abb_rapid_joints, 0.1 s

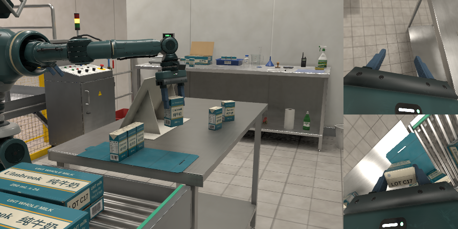R joints 70 101 -69 61 -96 88 66, 218 -779 207, -5 -16 -99, -96 27 0, 63. L joints 60 48 -53 127 48 -91 -126, 487 169 231, 63 -11 -77, -17 -99 0, 78. Torso joints 502. Base. Camera -872 -1480 471, 82 53 -23, 55 -84 0
T_ROB_R: MoveAbsJ [69.5,101.5,-69.3,60.6,-95.7,88.5,65.6], vmax, fine, tool0;
T_ROB_R: g_MoveTo 62.9;
T_ROB_L: MoveAbsJ [60.2,47.9,-53.2,126.8,47.6,-90.5,-126.0], vmax, fine, tool0;
T_ROB_L: g_MoveTo 77.9;
Set_torso [502.0];
Set_base [0.0,0.0,0.0];

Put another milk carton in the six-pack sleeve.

T_ROB_R: MoveAbsJ [69.5,101.2,-69.0,60.6,-96.0,88.8,65.8], vmax, fine, tool0;
T_ROB_R: g_MoveTo 58.9;
T_ROB_L: MoveAbsJ [60.1,47.9,-53.1,126.4,47.7,-90.1,-126.3], vmax, fine, tool0;
Set_base [-34.1,-4.0,0.1];
